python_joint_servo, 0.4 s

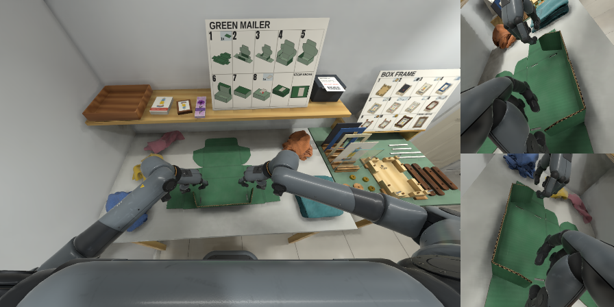R joints 22 59 -58 125 51 -51 -6, 414 -98 91, -3 -9 -100, 35 93 -10, 18, tips 17 23 108, 26 70 109, 6 44 75, -13 40 66. L joints -5 43 -28 126 47 -68 -23, 401 155 89, -4 9 -100, -44 89 10, 17, tips 17 -23 108, 26 -69 109, 6 -44 75, -13 -40 66. Torso joints 768. Base. Head 0 53. Camera 123 0 715, 60 0 -80, 0 -100 0
right.servo_j([0.389, 1.026, -1.004, 2.175, 0.889, -0.889, -0.098])
right.gripper.move(0.018)
right.move_thumb(0.017, 0.023, 0.108)
right.move_index(0.026, 0.070, 0.109)
right.move_middle(0.006, 0.044, 0.075)
right.move_ring(-0.013, 0.040, 0.066)
left.servo_j([-0.084, 0.754, -0.490, 2.207, 0.815, -1.179, -0.407])
left.gripper.move(0.017)
left.move_thumb(0.017, -0.023, 0.108)
left.move_index(0.026, -0.069, 0.109)
left.move_middle(0.006, -0.044, 0.075)
left.move_ring(-0.013, -0.040, 0.066)
torso.move(0.768)
base.move(0.000, 0.000, 0.000)
head.move(0.000, 0.926)

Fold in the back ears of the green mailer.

right.servo_j([0.454, 0.991, -0.933, 1.995, 1.058, -0.777, -0.201])
right.move_middle(0.006, 0.044, 0.074)
left.servo_j([0.025, 0.697, -0.389, 2.020, 0.943, -1.112, -0.476])
left.gripper.move(0.018)
left.move_index(0.026, -0.070, 0.109)
left.move_middle(0.006, -0.044, 0.074)
torso.move(0.770)
